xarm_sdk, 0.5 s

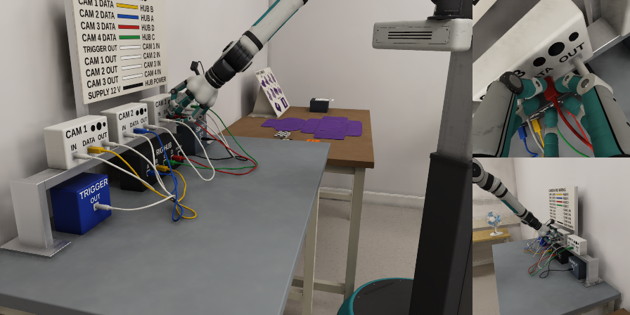R 354 787 176, 52 53 -67, -48 -47 -74, 32, tips 0 -22 147, 21 -7 147, 14 20 147, -15 20 147, -23 -7 147. Base. Camera -789 1200 401, 84 -45 -29, -47 -88 0
arm.set_servo_cartesian([353.6, 787.0, 176.2, -132.2, 0.4, -44.9])
arm.set_gripper_position(172)
arm.move_thumb(0.0, -22.4, 146.8)
arm.move_index(21.2, -7.2, 147.3)
arm.move_middle(14.5, 20.0, 147.0)
arm.move_ring(-14.7, 20.2, 146.8)
arm.move_little(-22.6, -7.4, 146.6)
base.move(0.0, 0.0, 0.0)

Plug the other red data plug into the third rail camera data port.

arm.set_servo_cartesian([357.3, 791.0, 175.7, -132.2, 0.4, -44.9])
arm.set_gripper_position(10)
arm.move_thumb(0.0, -13.4, 144.9)
arm.move_index(11.1, -4.1, 143.6)
arm.move_middle(7.1, 9.7, 143.7)
arm.move_ring(-7.6, 10.2, 143.6)
arm.move_little(-12.2, -3.9, 143.8)
base.move(0.1, 0.1, 0.0)
